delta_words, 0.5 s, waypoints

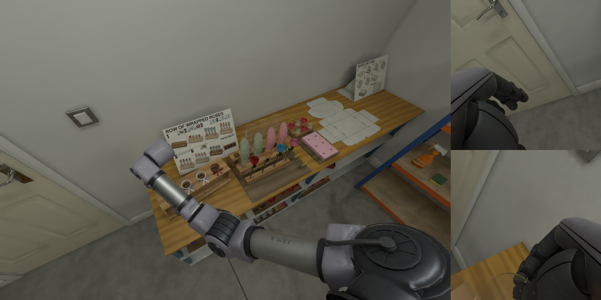R -299 641 377, 3 100 -1, -83 3 56, 0, tips 15 42 124, 21 54 125, 5 51 125, -12 43 55, -28 40 51. L -475 691 -131, 0 100 0, 74 0 -67, 96, tips 15 12 123, 26 -105 124, 5 -106 125, -16 -106 122, -40 -102 103. Base. Head -48 52. Camera 944, 0 79 61, 100 0 0

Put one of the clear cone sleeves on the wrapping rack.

R down 12t500508497i500495498m500496497r500500500l500500500 B500500500
